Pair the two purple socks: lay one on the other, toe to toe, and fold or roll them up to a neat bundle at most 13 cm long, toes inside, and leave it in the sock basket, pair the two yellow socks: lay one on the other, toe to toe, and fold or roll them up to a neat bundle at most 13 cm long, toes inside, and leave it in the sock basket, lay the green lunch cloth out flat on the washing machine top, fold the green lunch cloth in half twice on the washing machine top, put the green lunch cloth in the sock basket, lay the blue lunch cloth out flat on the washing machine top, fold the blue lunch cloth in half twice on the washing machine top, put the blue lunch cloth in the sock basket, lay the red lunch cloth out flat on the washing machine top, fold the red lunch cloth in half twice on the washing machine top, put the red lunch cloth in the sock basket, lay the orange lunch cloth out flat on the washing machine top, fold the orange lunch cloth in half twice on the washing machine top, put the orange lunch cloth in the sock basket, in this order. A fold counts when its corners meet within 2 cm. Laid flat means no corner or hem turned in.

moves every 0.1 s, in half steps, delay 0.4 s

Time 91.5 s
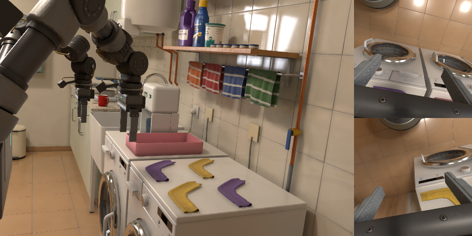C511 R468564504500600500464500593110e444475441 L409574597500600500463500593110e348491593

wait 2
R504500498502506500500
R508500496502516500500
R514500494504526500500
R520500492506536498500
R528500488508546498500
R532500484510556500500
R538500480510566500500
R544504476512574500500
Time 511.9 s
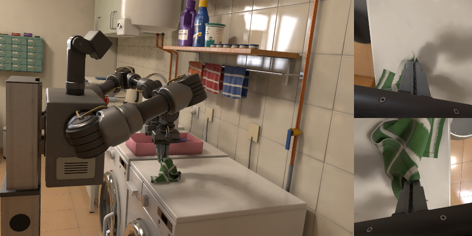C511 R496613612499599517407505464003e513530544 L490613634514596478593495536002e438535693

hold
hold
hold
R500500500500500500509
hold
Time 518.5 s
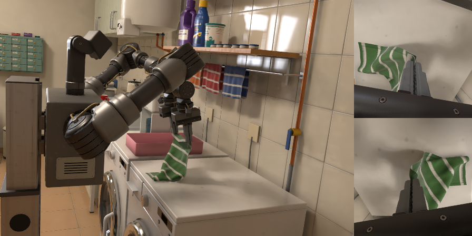C511 R522586596522597509410524465002e506505529 L508586634522597508590476536002e447505668

R544464500504500488500 L542464502506502486500
R544464500506500488500 L544464502506502486500
R544464500506498486500 L546464502506502486500
R546464500506498486500 L546464500504500486500
R548464500506498486500 L546466502506500486500e506488478
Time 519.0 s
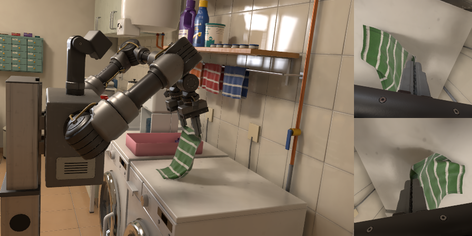C511 R530578597530595512412533465002e505502528 L516578634530595511588468535002e449502664

R548466500504498486500 L546468504506502486500e506488478
R548468502504498486500 L546468504506502488500
R546470502506500486500 L546468504504502488500
R546472502506500488500 L544472504504502488500
R544474502504498488500e496494494 L542476504504502488500
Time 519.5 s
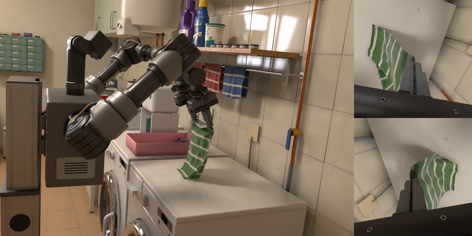C511 R543568597541589517417545466002e504499524 L529568634542589516584455531002e450499658

R540476502504498490500 L538478504504500488500
R536478502504500490500 L536480504504500490500
R534482502504500492500 L534482504504500492500
R536486502502500492500 L534484506504500492500
R536486502502500492500 L534486506504502492500
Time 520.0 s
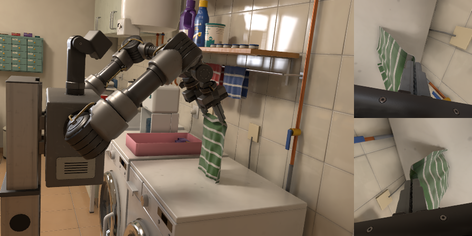C511 R555561597550584521423554467002e503498523 L540561635551584518579446528002e453499654

R536486504504498492500 L536486506504502492500
R534486504504498492500 L536486508502500492500
R536486504504500492500 L534486506502500492500
R534486504502500492500 L532488506504500492500
R530488504502500494500 L528490506504500494500
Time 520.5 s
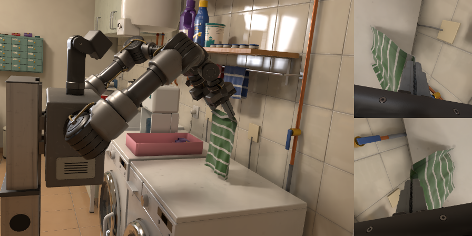C511 R564557598555580524427560468002e504500524 L549557636557580519576440526002e456500651

R524490502502500494500 L524490506502500494500
R520494500 L520492504
R516494500502500496500 L514494504502500496500
R510496500 L510496504
R506498500
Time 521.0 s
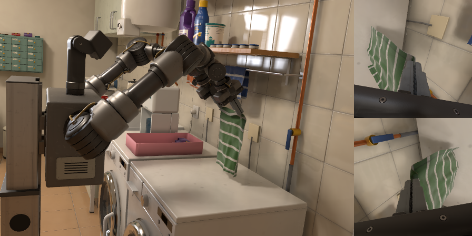C511 R572553600559576526431565469002e506501525 L558554638562576521572435524002e459501649

hold
L498500500
hold
hold
hold
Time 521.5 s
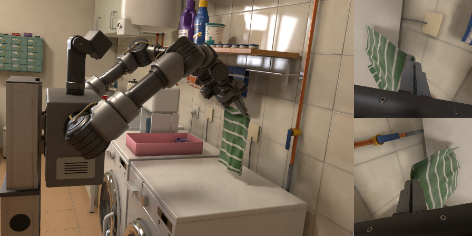C511 R575553600561574528432567470002e506502525 L561553638563574521571433524002e460502648

hold
hold
hold
hold
R498502498 L498504500
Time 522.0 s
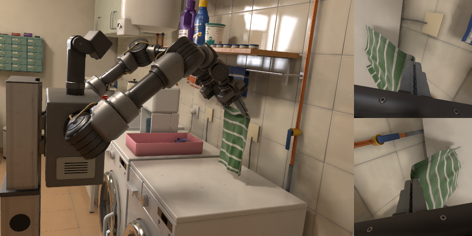C511 R575553600561574527432567470002e506502525 L561553638563574521571433524002e460502648

R496508496 L494508500
R492514494 L490514498500500502500
R488522494498502502500 L488520496
R486526492 L486526496500498504500
R484530492498502504500 L484530496
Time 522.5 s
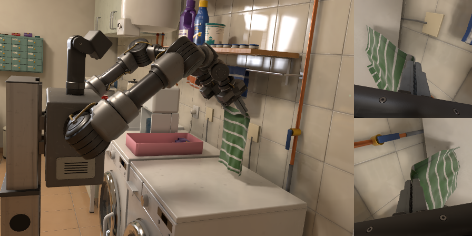C511 R575553600561574528432567470002e506502525 L560553638563574521570433524002e460502649

R482532492498502504500 L482534494498498504500
R480534492498502504500 L480536492498496504500
R476536490498502504500 L476536492
R472538488498502504500 L470538490500498504500
R468542484498502504500 L464540488498498506500
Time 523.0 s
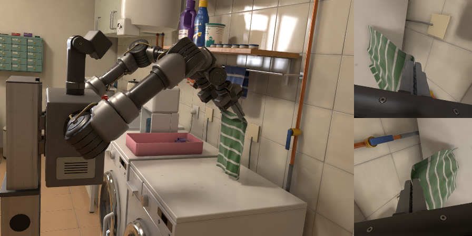C511 R572559599560576526431565470002e508503523 L557559637562576521572435524002e460504651

R462544484496504504500 L460544486498496506500
R456546482496504506500 L456548484498496506500
R452550480496504506500 L452550482498498508500
R450552478498502506500 L448552480498498508500e498504506
R448552478498502508500 L448552480498498508500
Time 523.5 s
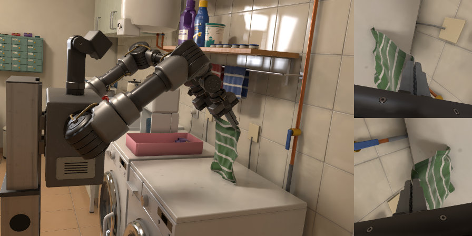C511 R566568596558578525428563470002e510504521 L551568634559578521573437526002e460505654

R450550478496502508500e506504496 L450550480498498506500
R452550480496502508500e504504502 L450550482498498508500
R452550482496502506500 L452550484498498508500
R454548482496500506500 L452550484498498508500
R454548480496500506500 L452548482498500506500
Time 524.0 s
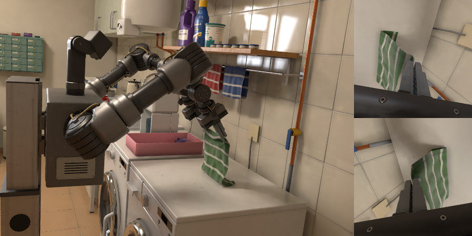C511 R554580592555581522425559470002e513506518 L539580630555581521576442529002e460507656

R454548478498500506500 L452548480498500506500
R452548480498500506500 L452550480498500508500
R452548480496500508500 L452550482498500508500
R452548480496500508500e502512514 L452548482498500508500e514510492
R452548480496502506500 L452548482498500508500e514510488
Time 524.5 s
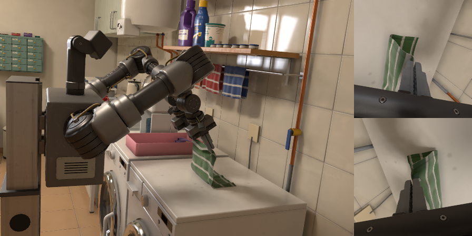C511 R541594587550584519421554469002e515509519 L526593625550584519579446531002e462511658

R454546480496502506500 L452548482498500508500
R456544482498500506500 L454546482498500506500
R458542484498500508500 L456542484498498506500
R460540484496500508500 L460540484498498508500
R464536484496500506500 L462536486498500508500
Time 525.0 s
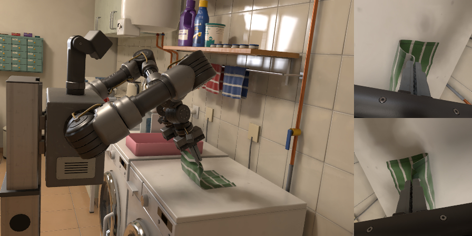C511 R529606582545587517419549468002e516513523 L515606620545588517582452532002e466514656

R466534486498500504500 L466534488498500506500
R468532488498500506500 L468534488498500506500
R470532488496500506500 L470532488498500506500
R472530486496500506500 L470530488498500508500
R472530486498500506500 L470530490498500506500
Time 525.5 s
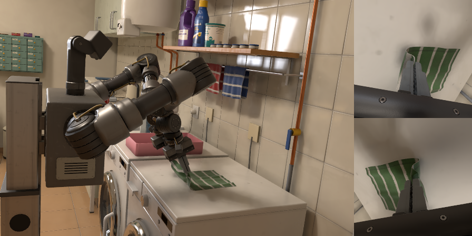C511 R519616578541590516416544467002e517518527 L504616616540590515584457533002e470519654

R472528488498500506500 L472528490498500506500
R474526490496500506500e500512514 L474526490498500506500
R478524490496500506500e498510514 L478522492498500506500
R482520492 L480520494
R486514494498500504500 L484516494500500504500
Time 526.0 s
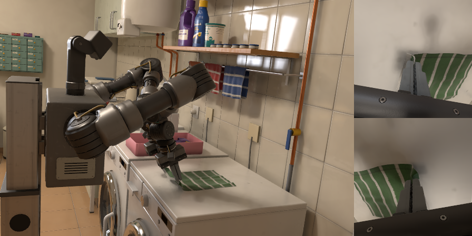C511 R511624575536592514414539467002e518523530 L497624613536592513586462534002e474524652

R490508496 L490510496
R494506496
hold
hold
hold
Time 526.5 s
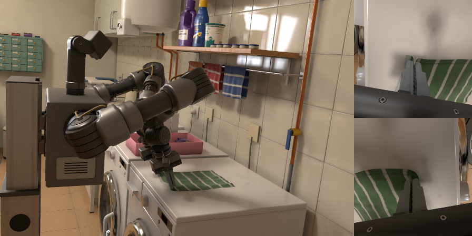C511 R507628573533594512413535466002e518525533 L492629611532594512587465534002e477527650

R498502498500500502510 L498500500500500502508
R496502498500500504518 L496500500500500502518
R492500496498500504500 L492500500500500504500e498494498
R492498494498500504524 L492498498498500504522e494488498
R492494494498500504500 L490494496498500504500e494490502
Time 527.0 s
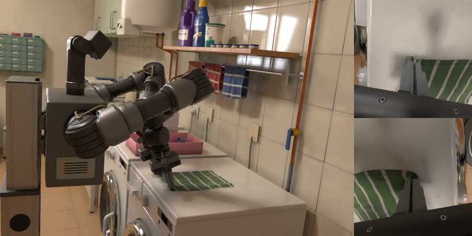C511 R506629573532594513413535466002e518525533 L491629611532594512588466534002e477527650

R492494494498500504500 L490492498498500504500e494494506
R494490496498500504500 L490490500498500504500
R494484496498500506504 L492484500498500506504
R496476496498502506500 L494476500498500506500
R496470494496500506500 L496470500498500506500
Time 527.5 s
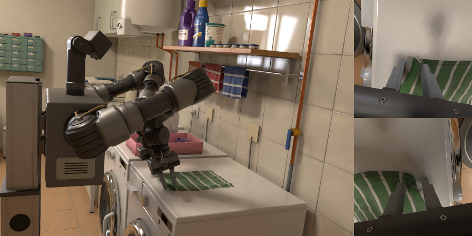C511 R504628572529595512412532465030e519525532 L490628611529595511588469535030e476525650

R496470494496500506500 L494470500496500506500
R496470496498500508500 L496470500496500506503
R500474498498498506500 L500474502496500506500
R502478498498496504503 L504478504498502506500
R504482498500492504500 L512478508498504504500
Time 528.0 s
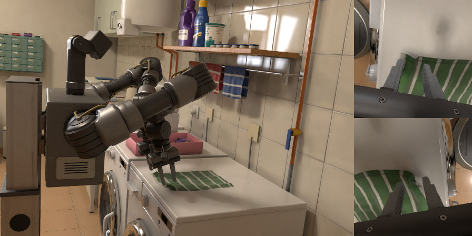C511 R503623571525596509410527465034e519521528 L488623611525596510590473535034e472521653

R506482498500488506504 L518478510496508504500
R508482498500484506500 L524478512494510504500
R510480500498482504500 L530478512494510504503
R510482500500480504500 L534478514494512504500
R510482500500478504500 L536478516494514504500
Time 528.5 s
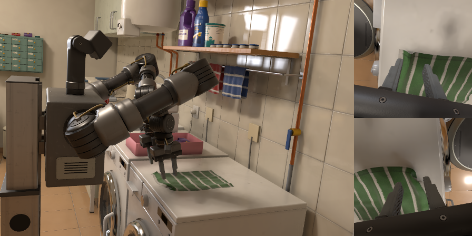C511 R504617570519598510411522460038e520517521 L489616612520598506592479533037e466517660

R512482500502476504500 L538478516494514504500
R512482502500474504503e504492470 L542480516494514502500e486498514
R512484502500474504500e504494470 L542482516494514502500
R512486500500474504500e504496472 L540482518494514502500
R512486500502476504500 L540482518494514502503
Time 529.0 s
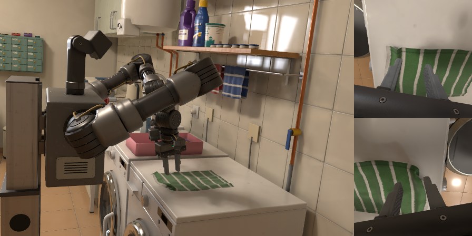C511 R506612570514598512419518444038e522516513 L498611616516599499596484524040e461518667

R512486502502476504500 L538484516494514502500
R510488502502478502500 L536486514496514502500
R508490500502480502500 L534488514496512500500
R508492500500484502500 L528490512496510500500
R506494502500486502503 L522492508496508500500
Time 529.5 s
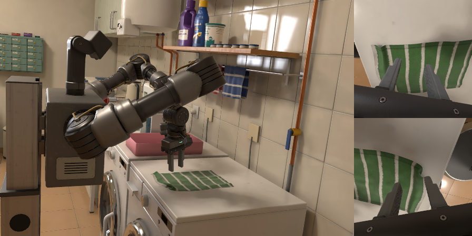C511 R509608570507599516433516428041e523515506 L508606620513599491599488512043e459519669

R504496502500490502500 L516494506498506500500
R502498500500494502500 L510496504
R502498498500496500500 L504498502500502500500
hold
hold
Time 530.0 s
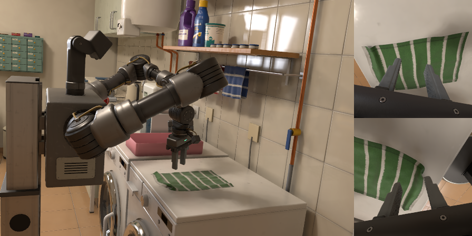C511 R511606571503599517443515419044e523515503 L515604623512598487599489504043e459519669

hold
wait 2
R498500502 L504500498500502500500
R496502504500496500500 L508500498502504500500
R494504506498492498500 L514504498502510500500
R494506508498488498500 L520506498504516498503
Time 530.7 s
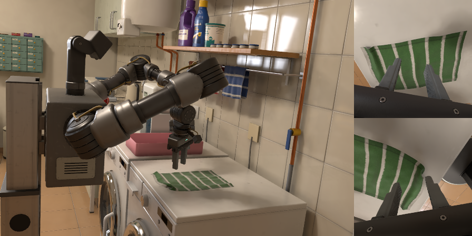C511 R511606570503599517445515418044e523515502 L516604623512598487599489503043e460519669

R490506512498484498500 L528508498506520498500
R488508514496480498500 L532508498506524498500
R486508514496476496500 L538510496508528498500
R486510516496476496500 L542512496508532496500
R484512518496474496500 L546512494508534496500
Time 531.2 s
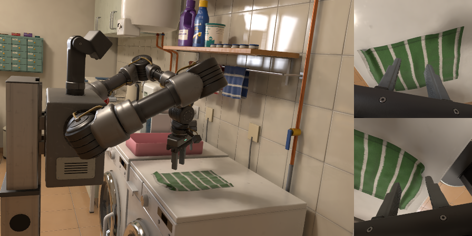C511 R510607572502599516452515414044e523516505 L520605623511599488599488492046e463520666

R484514518494472496500 L546514494508534496500
R482514520494470496500 L548516494510536496500e530500450
R482514520494470496500 L550516494510538496500
R482516520494470496500e484496540 L550516494510538496500
R482516520494470494500 L548518494510538496500
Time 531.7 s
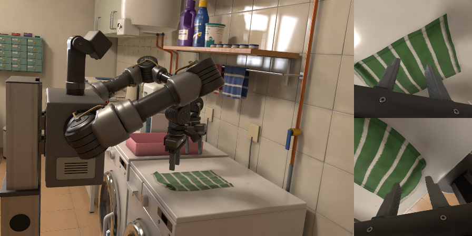C511 R506610576503599512472512405044e521516514 L530608621510599492593487465046e470521656

R484516520496470494500 L546518494510536496500
R484516520496472496500 L544516494510534496500
R486516518496474498500 L540518492510532498500e526530462
R486516516496476498500 L536518492508530498500e526536468
R488516514496480498500 L530520494506526498500e522530472
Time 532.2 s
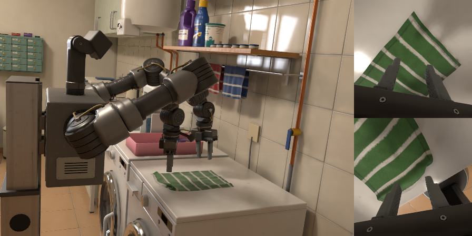C511 R502614581504600508497508400044e518516522 L542612620511599496577489438046e476522645

R488516514496482498500 L526518494506524500500e518526470
R490518512496484498500 L520520492506522500500e518530474
R490520510496484498500 L516522492506520500500e518534478
R492522510496484500500 L516524492506518502500e516534474
R492522510498486502500 L516526492504518502500e516530470
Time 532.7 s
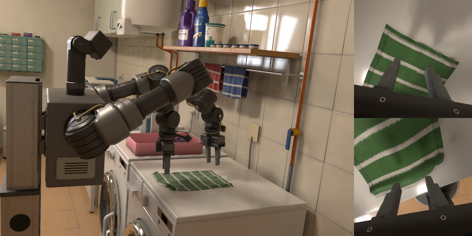C511 R499618586505600505519504402044e515518532 L552617618512599500556494418046e484530634

R494524508498488502500 L514530492504518502500e514534474
R494524506498490502500 L512528494504514502500e512534478
R494522506498492502500 L508526494502510502500e510530482
R496518504498494500500 L504520498502506500500e508522488
R498512502 L502512498502504500500e504512492
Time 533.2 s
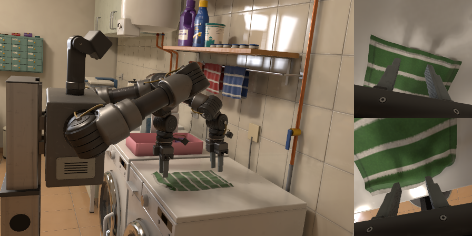C511 R497624588504600502532501405044e514522537 L556623616510599503542498409046e488539627

hold
hold
hold
hold
R500506500 L500506502
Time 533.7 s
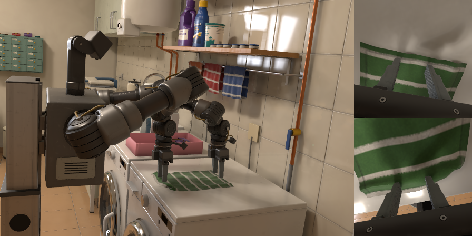C511 R496628589503600501536500407044e513525540 L557628615509599504536500407046e489544624

R500512500 L500512500
R500514500 L498516500
R500512500 L498514500
R498510500 L500510500
R498508500 L500506500e502512502
Le502512502
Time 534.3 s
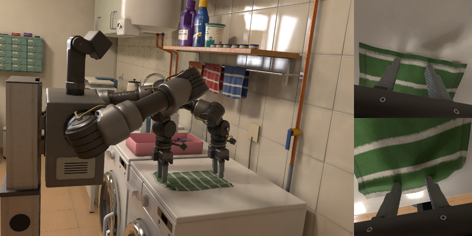C511 R496629589503600501536500407044e514526541 L557629615510599504537500407046e490545624

hold
hold
hold
R500502500500500500494 L500502500500500500492
hold
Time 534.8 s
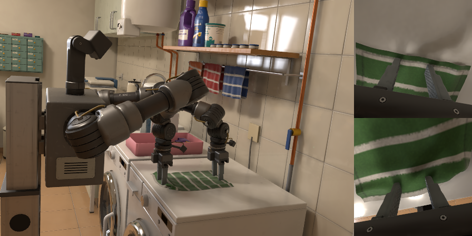C511 R496631589503600501536500407044e514527541 L557631615510599504537500407046e490547625

hold
hold
hold
hold
R500502498500500500494 L500502498500500500496
hold
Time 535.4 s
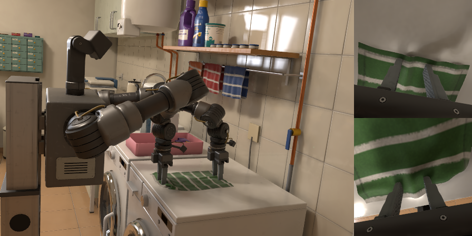C511 R496631589503600501536500407038e514527541 L557631615510599504537500407038e490547625

hold
hold
R500502500500500500494 L502502500500500500493
hold
hold
hold
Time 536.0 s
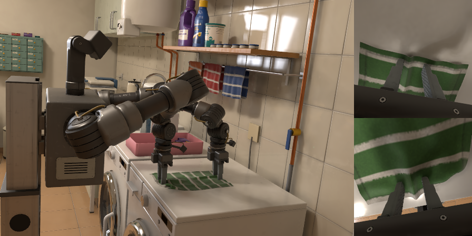C511 R496631589503600501536500407032e514527541 L557631615510599504537500407034e490547625

R500502500500500500495 L500502500500500500495
hold
hold
hold
R502502500500500500493 L500502500498500500493
